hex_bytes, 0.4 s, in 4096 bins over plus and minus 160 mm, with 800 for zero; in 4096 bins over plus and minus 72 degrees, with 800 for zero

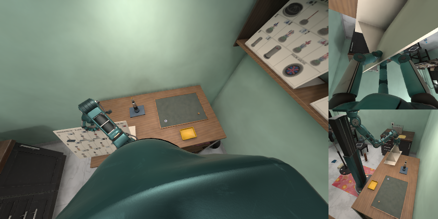R -440 628 243, -41 84 -36, 19 -30 -93, 0, tips 0 -11 152, 6 3 151, -4 3 150. Base. Camera 1714, 0 86 52, 100 0 0

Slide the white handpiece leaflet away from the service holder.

8196A383C800800800BC4800800800800800800800800800800800800
